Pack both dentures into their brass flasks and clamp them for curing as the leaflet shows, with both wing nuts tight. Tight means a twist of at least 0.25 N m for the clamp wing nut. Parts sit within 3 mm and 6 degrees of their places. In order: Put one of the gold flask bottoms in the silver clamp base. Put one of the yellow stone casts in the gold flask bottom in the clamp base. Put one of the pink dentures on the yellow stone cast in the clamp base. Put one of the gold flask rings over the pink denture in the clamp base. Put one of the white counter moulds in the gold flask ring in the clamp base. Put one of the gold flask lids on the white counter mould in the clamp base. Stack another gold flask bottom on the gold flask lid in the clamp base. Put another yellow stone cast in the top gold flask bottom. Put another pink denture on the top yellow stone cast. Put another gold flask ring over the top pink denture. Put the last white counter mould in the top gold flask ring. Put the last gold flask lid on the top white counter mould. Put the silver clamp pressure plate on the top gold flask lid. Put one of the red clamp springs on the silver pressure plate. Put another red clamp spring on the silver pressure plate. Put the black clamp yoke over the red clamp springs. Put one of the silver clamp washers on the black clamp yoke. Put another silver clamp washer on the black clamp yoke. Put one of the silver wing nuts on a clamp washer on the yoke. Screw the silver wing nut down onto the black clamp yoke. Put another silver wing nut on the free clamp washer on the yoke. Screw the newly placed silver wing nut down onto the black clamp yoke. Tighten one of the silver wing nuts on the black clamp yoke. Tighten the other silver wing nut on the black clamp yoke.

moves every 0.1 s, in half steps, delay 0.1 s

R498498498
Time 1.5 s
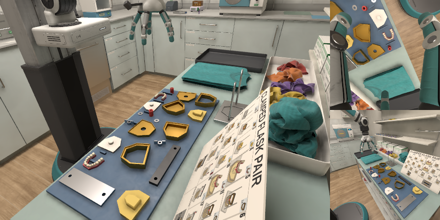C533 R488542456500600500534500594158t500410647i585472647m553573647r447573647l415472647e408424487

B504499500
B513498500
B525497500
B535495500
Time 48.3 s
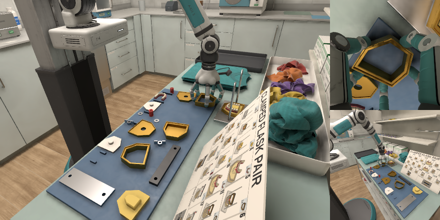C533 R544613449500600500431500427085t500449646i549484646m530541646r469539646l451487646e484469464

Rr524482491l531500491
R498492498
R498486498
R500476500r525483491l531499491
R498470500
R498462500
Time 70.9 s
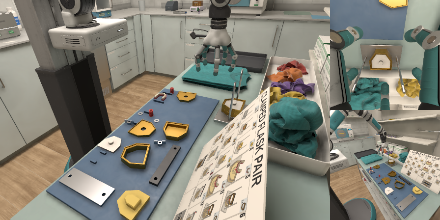C533 R547573444501600499597499524112t500433647i560481647m538551647r463551647l440480647e470448466

R428576550500418502500i491503499m495493499r505492499l509503499
R432584548500418502500t500498500i499500500m500499500r500499500l501500500
R433586545500422502500t500502500m499499500r501500500l501500500
R440578540502430502500t500503500i499500500m499499500r501500500l501501500
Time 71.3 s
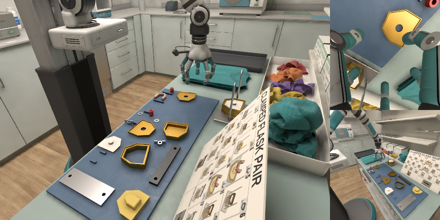C533 R532590455500600499566501575106t500435647i555482646m535548647r465547647l444482647e469447469

R451564534502440500500t500504500i501500500m500501500r500501500l499500500
R466544523500458500500r499501500
R476526513500474500500m501501500
R489510506
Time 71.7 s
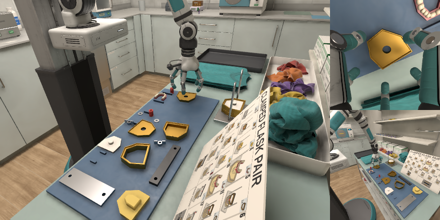C533 R523603461500600499532501595104t500439647i557482647m535549647r465548647l443482647e473451471

R496502501
hold
R498498498500500500500
R498500498
R498512500
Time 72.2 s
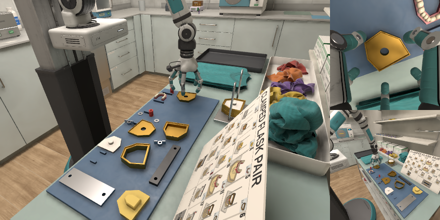C533 R522603462500600500529500596105t500439647i557482647m536549647r465549647l443481647e474451471

R498528500
R498540498
R498542498
R498534498
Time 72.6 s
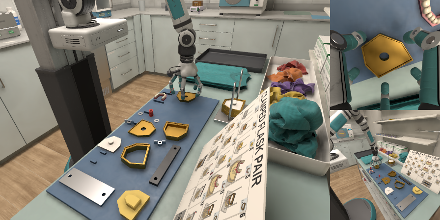C533 R522610462500600500529500596105t500439647i557482647m536549647r465549647l443481647e477455471

R500520498t500501500i498500500m499499500r501499500l502500500
R498508498t500505500i495501500m497496500r503496500l505501500
R498502500
R498500500t500505500i495502500m497496500r503496500l505502500
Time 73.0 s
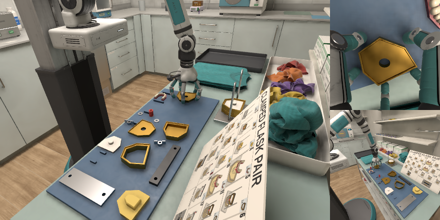C533 R522615462500600500529500596100t500441647i555482647m534547647r466547647l445482647e480459470

Rt500505500i495502500m497496500r503496500l505502500
Rt500505500i495502500m497496500r503496500l505502500
Rt500505500i495502500m501500500r500499500l505502500
Rt500501500i499500500m500499500r500499500l501500500
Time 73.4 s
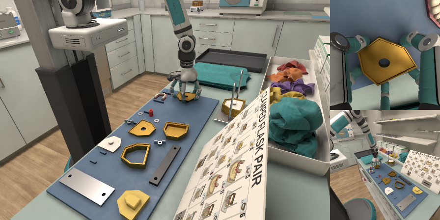C533 R522615462500600500529500596093t500447647i550484647m533545647r468545647l450484647e480460470

Rt500509498i488504498m492489498r507489498l512504498
Rt500517496i477508494m484478494r515478494l524508494
Rt500524493i468511489m479471489r521471489l532511489
Rm483472491r518472491
Rm489473492r512473492
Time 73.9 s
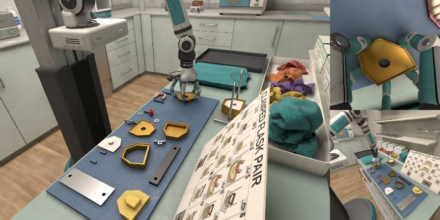C533 R522615462500600500529500596084t500449646i547484646m524543646r476543646l452483646e480460470

Rm494472493r507472492l530512490
Rr506472492
Ri470512490m495471493r505471492
Rm496470492r505470492l530513490
hold
Rm497469492r503469492
R498492498
R498486498i470513490m499468492r502468492
R498478498r501468492
R498470498i470514490m500468492r500468491l530514490
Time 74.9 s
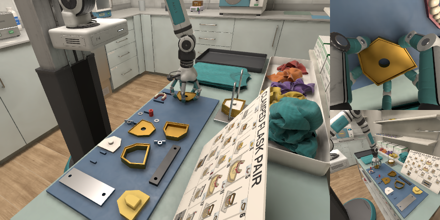C533 R522614462500600500529500596083t500449646i547483646m525542646r476542646l452483646e479459470

R498462498
R500458500i470515489m501468491r499467491
R498466500
R498476498
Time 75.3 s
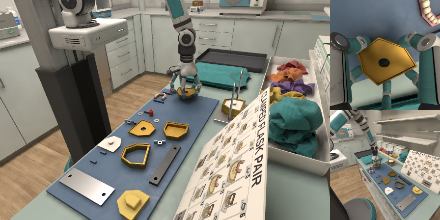C533 R522607462500600500529500596083t500448646i548483646m526542646r475542646l452483646e476454471

R498486498i471515489m502468491r498467491l530515489
hold
hold
R505492493500514500500
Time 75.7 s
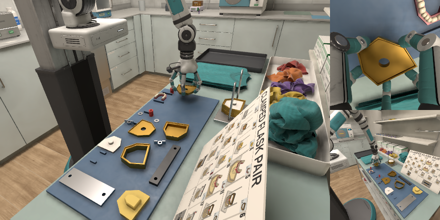C533 R522605462500600500529500596084t500448646i548483646m526542646r475542646l452483646e474452471

R515486485500532500500
R529478472500556500500
R540474462500578500500
R546470455500594498500
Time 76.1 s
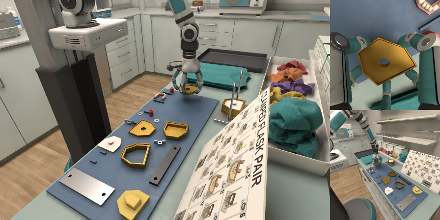C533 R526603459500600500551501586084t500448646i548483646m526542646r475542646l452483646e475452470

R550468452500600498500
R552466450500602498500
R552466450500602500500
R555470449500600500500
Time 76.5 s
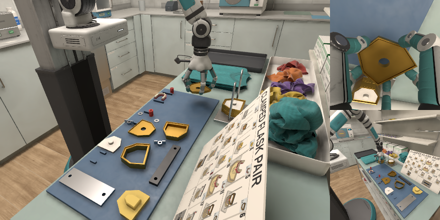C533 R537597449500600499595500531084t500448646i548483646m526542646r474541646l452483646e475454466

R565476445500596498500
R582494440500576498500i471516490r499467491l529516490
R596508437500552498500
R591520444500526498500
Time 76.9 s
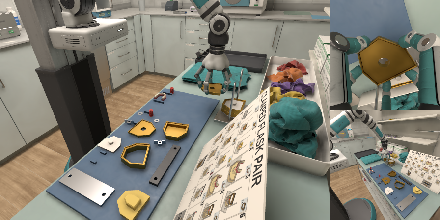C533 R552593437500600500593500464084t500448646i548483646m526542646r474541646l452483646e479462461

R577522457500508498500
R553516470
R533508482m501467491l529516489
R515500491
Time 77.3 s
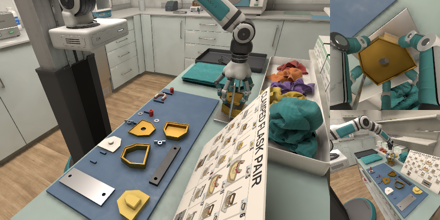C533 R568599427499600500588501453084t500448646i548483646m526542646r474541646l452483646e487481456

hold
hold
hold
R498500498496500491500
